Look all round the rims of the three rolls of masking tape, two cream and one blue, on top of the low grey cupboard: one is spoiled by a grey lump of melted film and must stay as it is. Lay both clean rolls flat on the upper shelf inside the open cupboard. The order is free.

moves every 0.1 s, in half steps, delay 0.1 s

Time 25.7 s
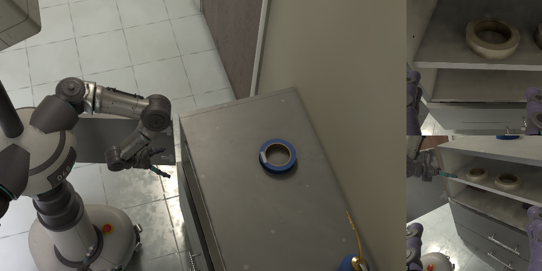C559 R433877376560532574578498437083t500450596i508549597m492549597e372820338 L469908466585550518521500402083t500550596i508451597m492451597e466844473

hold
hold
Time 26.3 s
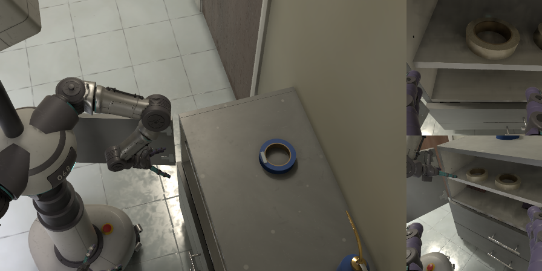C559 R433877376560532573578498437083t500450596i508549597m492549597e372820338 L469908466585550518521500402083t500550596i508451597m492451597e466844473

done
